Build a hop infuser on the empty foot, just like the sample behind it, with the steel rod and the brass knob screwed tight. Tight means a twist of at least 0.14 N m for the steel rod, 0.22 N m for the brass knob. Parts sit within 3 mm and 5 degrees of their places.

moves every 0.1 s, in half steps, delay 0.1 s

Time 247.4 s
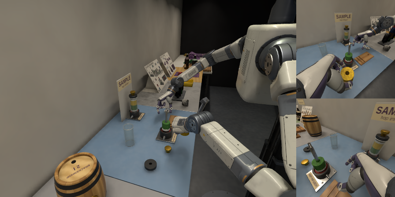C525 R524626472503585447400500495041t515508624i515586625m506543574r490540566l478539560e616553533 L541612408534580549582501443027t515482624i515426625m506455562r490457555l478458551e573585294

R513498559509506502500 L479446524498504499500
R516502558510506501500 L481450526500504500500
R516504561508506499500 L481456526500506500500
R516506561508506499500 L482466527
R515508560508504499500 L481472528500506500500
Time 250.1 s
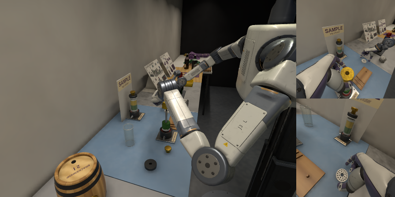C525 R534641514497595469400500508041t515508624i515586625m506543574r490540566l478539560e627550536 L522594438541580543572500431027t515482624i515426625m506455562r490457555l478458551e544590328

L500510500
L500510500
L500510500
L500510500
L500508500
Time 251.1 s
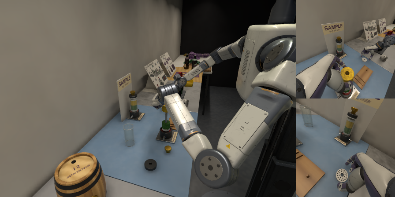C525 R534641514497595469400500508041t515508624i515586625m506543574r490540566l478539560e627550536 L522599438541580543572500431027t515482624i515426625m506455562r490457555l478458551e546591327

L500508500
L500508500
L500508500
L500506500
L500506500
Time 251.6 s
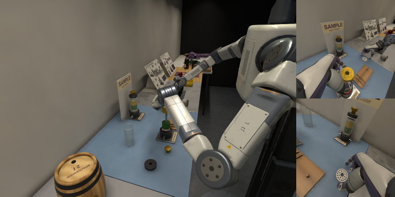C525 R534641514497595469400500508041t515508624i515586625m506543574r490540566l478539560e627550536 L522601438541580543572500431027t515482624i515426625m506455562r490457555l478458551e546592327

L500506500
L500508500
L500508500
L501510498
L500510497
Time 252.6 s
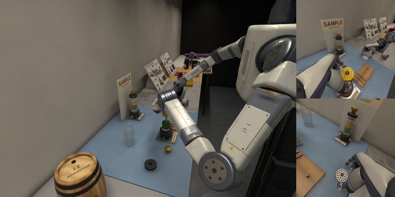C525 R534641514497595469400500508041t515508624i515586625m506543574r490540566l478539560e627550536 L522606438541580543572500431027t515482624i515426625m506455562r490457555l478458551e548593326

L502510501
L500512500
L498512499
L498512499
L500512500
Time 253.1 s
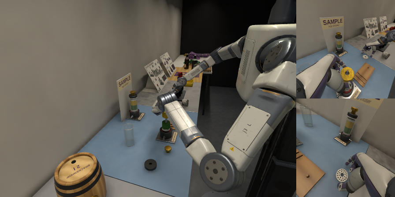C525 R534641514497595469400500508041t515508624i515586625m506543574r490540566l478539560e627550536 L522609438541580543572500431027t515482624i515426625m506455562r490457555l478458551e549593326

L502512501
L502512501
L500510500
L500510500
L500510500
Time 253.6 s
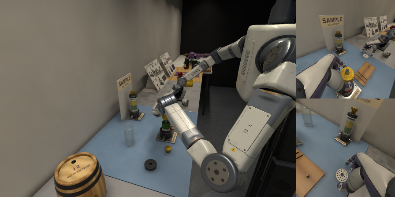C525 R534641514497595469400500508041t515508624i515586625m506543574r490540566l478539560e627550536 L522611438541580543572500431027t515482624i515426625m506455562r490457555l478458551e550594326

L500512500
L498512499
L498512499
L501510498
L501508498
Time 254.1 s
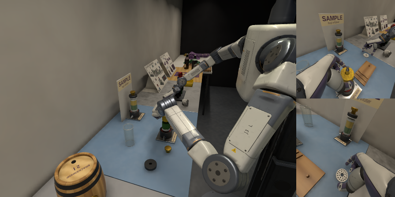C525 R534641514497595469400500508041t515508624i515586625m506543574r490540566l478539560e627550536 L522615438541580543572500431027t515482624i515426625m506455562r490457555l478458551e551594325

L500506500
L500506500
L500506500
L500504500
L500504500
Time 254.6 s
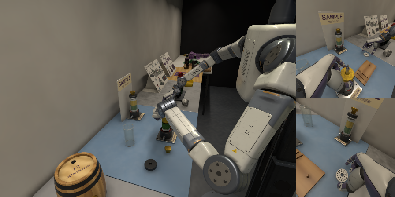C525 R534641514497595469400500508041t515508624i515586625m506543574r490540566l478539560e627550536 L522616438541580543572500431027t515482624i515426625m506455562r490457555l478458551e552594325

L502504501
L502506501
L500506500
hold
L498504499
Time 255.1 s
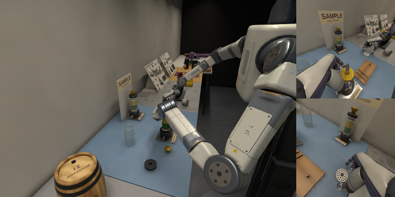C525 R534641514497595469400500508041t515508624i515586625m506543574r490540566l478539560e627550536 L522617438541580543572500431027t515482624i515426625m506455562r490457555l478458551e552595325

L498504499
L500504500
L500506500
hold
L500500500
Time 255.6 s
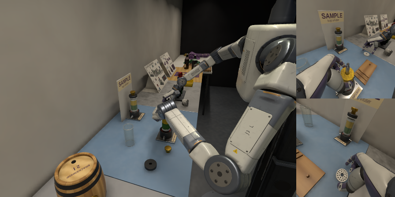C525 R534641514497595469400500508041t515508624i515586625m506543574r490540566l478539560e627550536 L522618438541580544572500431027t515482624i515426625m506455562r490457555l478458551e552595325

hold
hold
hold
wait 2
R500502500t500502500i500498500
R500506500t500506500i500494500m500500499r500500499l500500499
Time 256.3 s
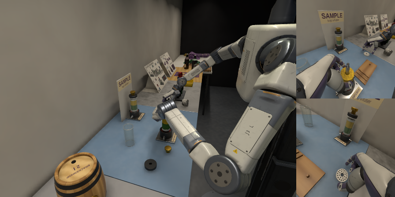C525 R534642514497595469400500508041t515509624i515585625m506543574r490540566l478539560e627550536 L522618438541580543572500431027t515482624i515426625m506455562r490457555l478458551e552595325

R498510499t500501500i500499500m500501500r499500500l501500500
R498510499t500499500r499500500
R498510499m500500501r500500501
R500512500r501500500
R500512500
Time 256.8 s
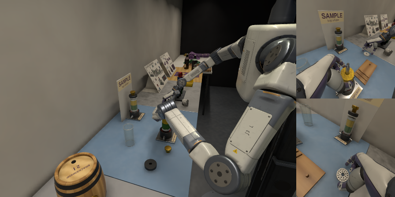C525 R534644514497595469400500508039t515510624i515584625m506544575r490540566l479539560e626552535 L522618438541580543572500431027t515482624i515426625m506455562r490457555l478458551e552595325

R500512500
R499510502
R499510502
R499510502
hold
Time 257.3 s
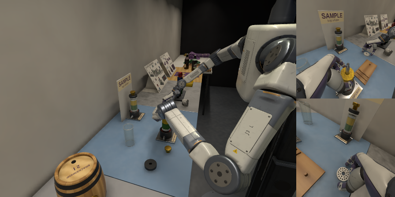C525 R534647514497595469400500508039t515509624i515584625m506544575r490540566l479539560e626554534 L522618438541580543572500431027t515482624i515426625m506455562r490457555l478458551e552595325

hold
R500502503
hold
R500502500
R498502499
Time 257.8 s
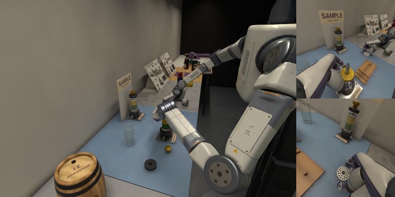C525 R534647514497595469400500508039t515509624i515584625m506544575r490540566l479539560e626554534 L522618438541580543572500431027t515482624i515426625m506455562r490457555l478458551e552595325

hold
R498502499
R498502499
R500504500
hold
R500502500
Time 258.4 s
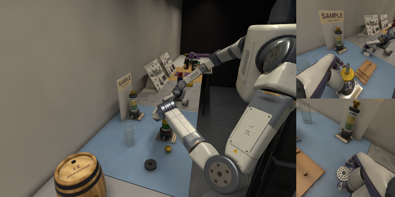C525 R534648514497595469400500508039t515509624i515584625m506544575r490540566l479539560e625555534 L522618438541580543572500431027t515482624i515426625m506455562r490457555l478458551e552595325

R500502500
hold
R500502500
R500504500
hold
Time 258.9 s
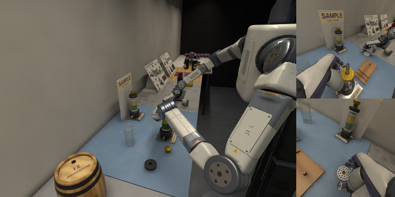C525 R534648514497595469400500508040t515509624i515584625m506544575r490540566l479539560e625555534 L522618438541580543572500431027t515482624i515426625m506455562r490457555l478458551e552595325

R500500500
hold
hold
L500500500
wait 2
Rt500501500i500499500 Lt500492499i501509498
Rt500506500i501495500m500500498r500500499l500500499 Lt500497500i500503500
R502502501t500510500i501490500m500500497r500500497l500500497 Lt500501500i500499500
Rt500511499i501490499m500500497 Lt500503500i500497500
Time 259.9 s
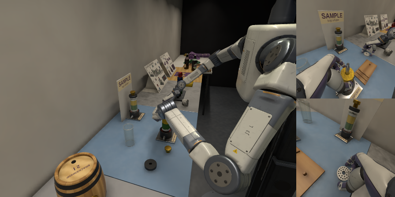C525 R534648514497595469400500508033t516514624i516579626m506544573r490540565l479539558e625555534 L522618438541580543572500431028t515484624i515425625m506455562r490457555l478458551e552595325

Rt499498500i499503500m500500501r500500501l500500501 Lt500505500i500495500
Rt499495500i499507500l500500502 Lt500509500i500489500m500501505r500502504l500502503
Rt499493500i499507500 Lt500506500i500492500m500501506l500501503
Rt499494500i500502500l500500501 Lm500499507r500502507l501502506
Lm500500506r500500504l500501502
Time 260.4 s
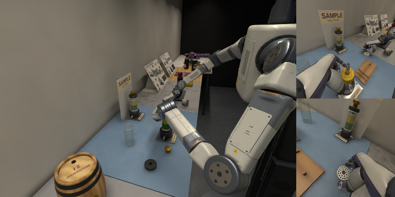C525 R534649514497595469400500508037t515511624i515583625m506544574r490540566l479539559e625555534 L522618438541580543572500431041t515491624i515415625m506456568r490459560l478459554e552595325

Lm500500505r500500502l500500502
Rt499505500i500495500 Lm500501504r500500502l500500502
Rt500506500
Ri500495500 Lr500500502
Rt500505500i500495500 Lr500500502l501500501
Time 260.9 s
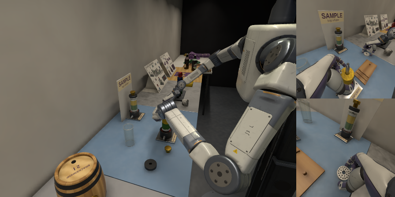C525 R534648514498595469400500508033t515514624i515579625m506544574r490540566l479539560e625555534 L522618438541580543572500431041t515492624i515415625m506456574r490459564l478460558e552595325

Ri500495500
Rt499504500 Ll500500501
Rt500502500 Lr500501501
Rt500507499i501493499m500500498r500500498l500500498 Ll500501501
Rt500510499i501490499m500500497r500500497
Rm500500497l501500497
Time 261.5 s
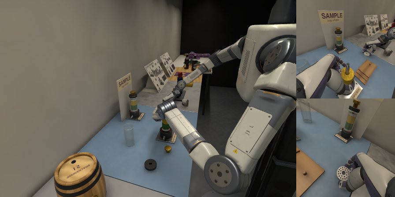C525 R534648514497595469400500508028t516516624i515575625m506544572r491540564l479539558e625555534 L522618438541580543572500431041t515492624i515415625m506456574r490460566l478461559e552595325

Rt500511499i501489498m500500497r500500497l501501497
Rt500512499m500500497r500500497
R498500499m500500497l500500498 L497500497
R497496500m500500497r499500497l500500498 L492500491
R497490500 L486498483
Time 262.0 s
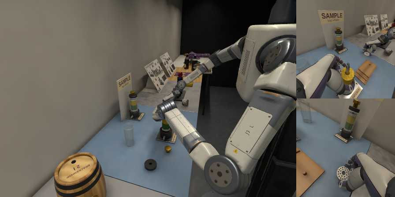C525 R534648514498595469400500508028t515516625i515574625m507544568r490540560l479539554e625555534 L522618437541580543572500431041t515492624i515415625m506456574r490460566l479461560e552594325

R498482499m500500497r500501497l500501498 L480496478
R500472497 L475494474t500501500i500499500
R500466497t501512498m500500497r500501498l500501498 L474492472
R498458493 L471490473499500502500i500498500
R497452492 L468488478496500505500t500501500i500499500
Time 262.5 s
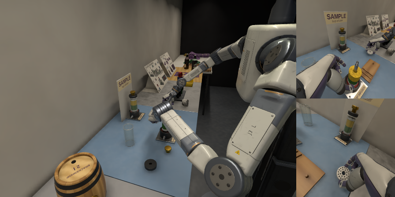C525 R533641513497595469400500508028t515517624i515574625m507544564r490541557l479541552e627551535 L516616431541580543572500431042t515492624i515414625m506456574r490460566l479461560e550591320

R495446488500498500500m500501499r500501499l500501499 L463486482492498506500t500502500i500498500
R496444480500496500500 L462482486491498508500
R496442473500494500500 L461478488489498509500t500503500i500498500
R496440465500494500500t502511498r499502499 L458474488488498511500t500502500
R494440458500494500500 L457474489488498511500t500502500i500498500
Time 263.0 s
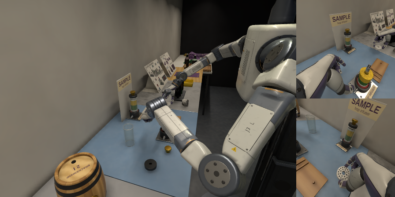C525 R533627508498595469400500505028t515517624i515574625m507545563r490542556l478542551e630544537 L505611427534586537573500432046t515495624i515411625m506456574r490460566l479461560e544587320

R492442454498494499500 L457476492488500511500
R493446452498494499500 L454480495488500511500t500502500i500498500
R493450452500494500500 L457484498488498511500
R492452448500494500500e487488502 L459488499488498511500t500503500i500498500
R490454447500494500500 L459490499488498511500i500498500
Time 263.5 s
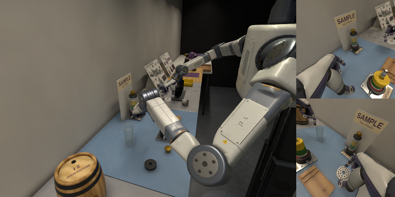C525 R531613495500595469400500499028t516517624i515574625m507545563r490543555l478542551e629541538 L494607425525593528574500433050t515498624i515409625m506456574r490460566l479461560e537582324

R489462446500494500500 L456494499488498511500t500502500i500498500
R486468443500494500500 L453498499487498512500
R487472441498494499500 L451500503486498514500t500502500i500498500
R491474443498494499500 L449500504486498514500
R492474441500494500500 L452500507486498514500t500502500i500498500
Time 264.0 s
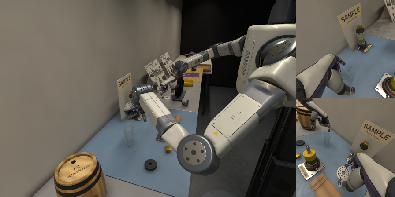C525 R528604481502595469400500494028t516517624i515574625m507545563r490543555l478542551e623542537 L481606425515597517575500434054t515500624i515406625m506456574r490460566l479461560e531579330

R492474441500494500500 L458502506486496514500
R491476437500494500500 L462504504486496514500t500502500i500498500
R488480434500494500500 L468506504487498512500i500499500
R488482434500494500500e452508488 L472508502488498511500
R488484434500494500500 L480514502489500509500
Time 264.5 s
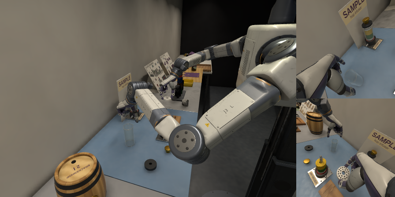C525 R526599465503595469401500489028t516517624i515574625m507545563r490543555l478542551e613545535 L471607425504600505577500436058t515503624i515404625m506456574r490460566l479461560e527576336

R489486433500494500500 L487520500492500506500
R489490436500494500500 L493522499495500506500
R489496438 L496518499
R488500443500494500500
R489502448
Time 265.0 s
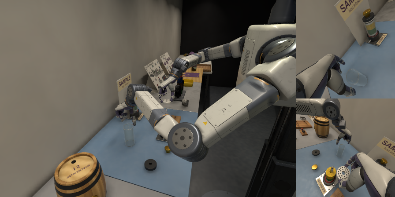C525 R523597448505595470401500484028t516517624i515574625m507545563r490543555l478542551e600549530 L469612425500600500577500436058t515503624i515404625m506456574r490460566l479461560e527576337

R491504455499496502500e465508483
R494506464
R496506473500498500500
R499504483
R499502492
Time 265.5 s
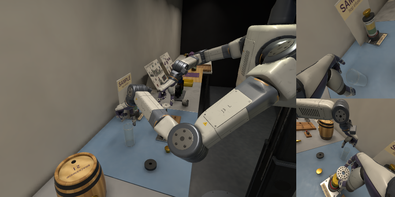C525 R522598440506595469402500482028t516517624i515574625m507545563r490543555l478542551e593551526 L469612425500600500577500436058t515503624i515404625m506456574r490460566l479461560e527577337

hold
hold
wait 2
R500502500
R503506500
R503508500
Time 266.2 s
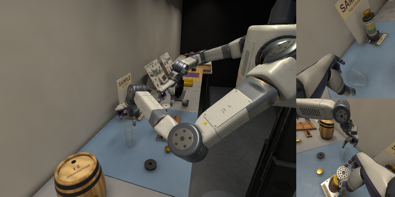C525 R522598439506595470402500482028t516517624i515574625m507545563r490543555l478542551e593551526 L469612425500600500577500436058t515503624i515404625m506456574r490460566l479461560e527577337

R503508500
R503508500
R503510500
R501510498
R498510499
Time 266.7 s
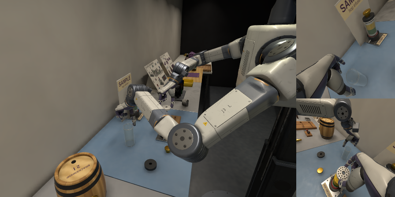C525 R522601439506595470402500482028t516517624i515574625m507545563r490543555l478542551e594553526 L469612425500600500577500436058t515503624i515404625m506456574r490460566l479461560e527577337

R498510499
R500510500
R503510500
R502510501
R502508501t500511499
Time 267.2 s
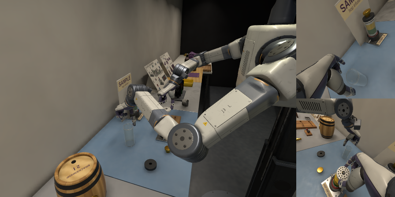C525 R523603439506595469402500482028t516517624i515574625m507545563r490543555l478542551e594554525 L469612425500600500577500436058t515503624i515404625m506456574r490460566l479461560e527577337

R499506502
R500506500
R500506500
R500506500
R500506500
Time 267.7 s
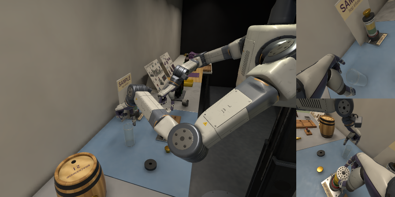C525 R522605439506595469402500482028t515516624i515574625m507545563r490543555l478542551e594555525 L469612425500600500577500436058t515503624i515404625m506456574r490460566l479461560e527577337

R500508500
R498506499
R498506499
R500504500
R500506500
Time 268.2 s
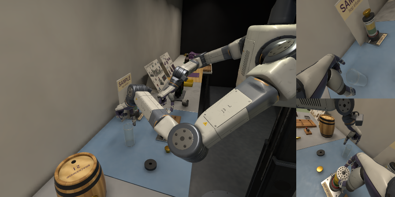C525 R522606439506595469402500482028t515516624i515574625m507545563r490543555l478542551e595556525 L469612425500600500577500436058t515503624i515404625m506456574r490460566l479461560e527577337

R500508500
R500510500
R500510503
R500510503
R500510500
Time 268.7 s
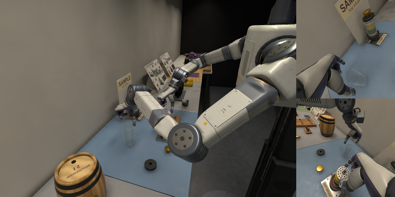C525 R522609439506595469402500482028t515516624i515574625m507545563r490543555l478542551e595557525 L469612425500600500577500436058t515503624i515404625m506456574r490460566l479461560e527577337

R500510500
R500508500
R500508500
R500510500
R500508500
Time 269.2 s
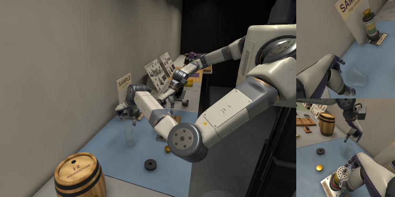C525 R522611439506595469402500482028t515516624i515574625m507545563r490543555l478542551e595558524 L469612425500600500577500436058t515503624i515404625m506456574r490460566l479461560e527577337

R500506500
hold
R500504500
R498504499
R498506499
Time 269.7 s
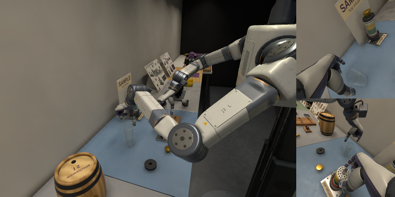C525 R522612439506595469402500482028t515516624i515574625m507545563r490543555l478542551e595559524 L469612425500600500577500436058t515503624i515404625m506456574r490460566l479461560e527577337

hold
R500504500
hold
R500504500
R500504500
R500500500
hold
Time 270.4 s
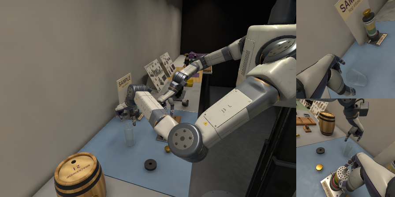C525 R522613439506595469402500482028t515516624i515574625m507545563r490543555l478542551e595559524 L469612425500600500577500436058t515503624i515404625m506456574r490460566l479461560e527577337

hold
hold
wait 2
Rt502510499i501491499
Rt501505500i500496500
Rt500499500i500501500
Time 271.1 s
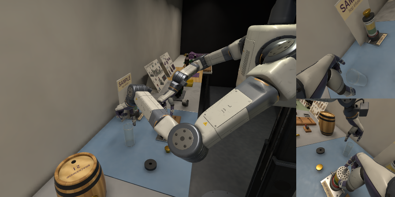C525 R522613439506595469402500482028t516516624i515575625m507545563r490543555l478542551e595559524 L469612425500600500577500436058t515503624i515404625m506456574r490460566l479461560e527577337

Rt499497500i500502500
Rt499495500i500504500
Rt499491500i500510500m500499504r500499502l500499501
Rt500494500i500508500m500498507r500498506l501498505
Rm500499509r500498504l500498504
Rr501497504l501498504
